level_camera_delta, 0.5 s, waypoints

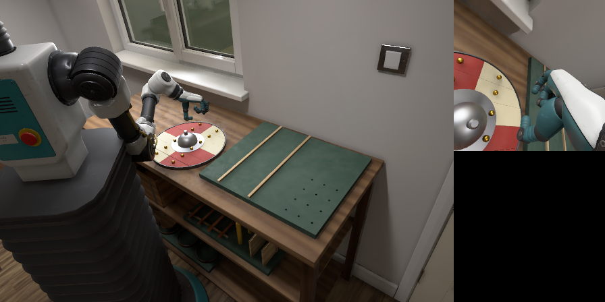R -192 668 1125, 14 97 -19, 87 -3 49, 28, tips 16 17 107, 16 77 107, 6 44 74, -10 40 66, -21 39 59. Base. Camera 814, -6 60 79, 99 11 0

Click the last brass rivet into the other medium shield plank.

done
